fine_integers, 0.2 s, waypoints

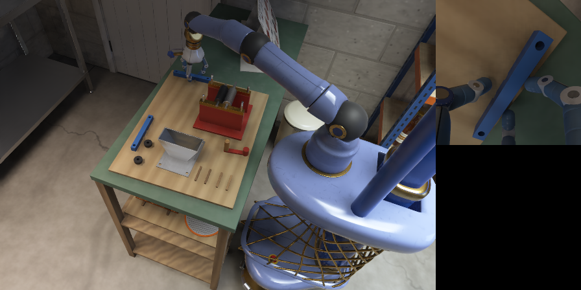R 655 -287 34, 5 -3 -100, 10 -99 3, 48, tips 0 -32 147, 28 15 146, -28 16 147. Base. Camera 217 706 938, 17 -59 -79, -93 -35 6
65492,-28699,3356,31086,1576,765,4756,0,-3169,14660,2763,1540,14642,-2765,1616,14660,0,0,0

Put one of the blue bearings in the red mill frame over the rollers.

65497,-28694,3372,31085,1586,771,4001,0,-2069,14710,2661,1539,14642,-2663,1515,14660,1,17,0
